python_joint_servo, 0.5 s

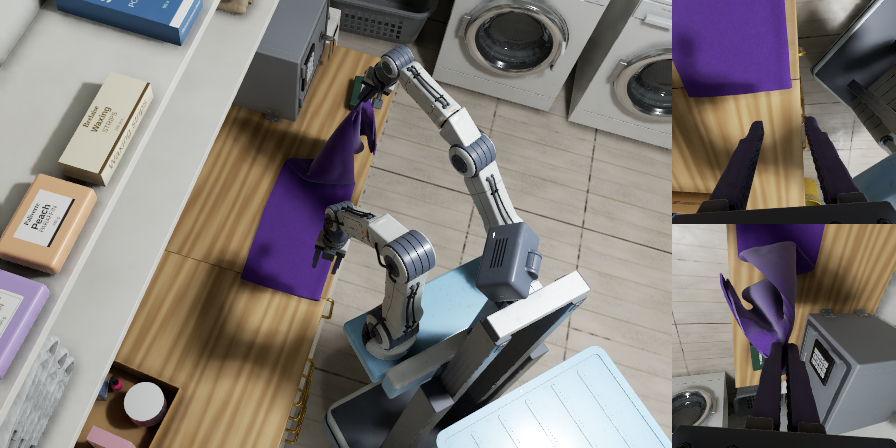R joints -13 38 44 0 77 57, 866 -54 1225, 35 8 -94, 65 70 30, 5. L joints 4 -1 137 -11 46 138, 526 237 1043, -3 13 -99, -71 -71 -7, 44. Torso joints 739. Camera -146 737 2822, 38 -29 -88, -48 -87 8
right.servo_j([-0.221, 0.663, 0.767, -0.002, 1.349, 1.001])
right.gripper.move(0.005)
left.servo_j([0.078, -0.025, 2.398, -0.190, 0.802, 2.417])
left.gripper.move(0.044)
torso.move(0.739)

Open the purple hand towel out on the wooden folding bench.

right.servo_j([-0.219, 0.647, 0.829, -0.001, 1.303, 1.000])
right.gripper.move(0.004)
left.servo_j([0.078, -0.001, 2.414, -0.197, 0.763, 2.427])
torso.move(0.704)
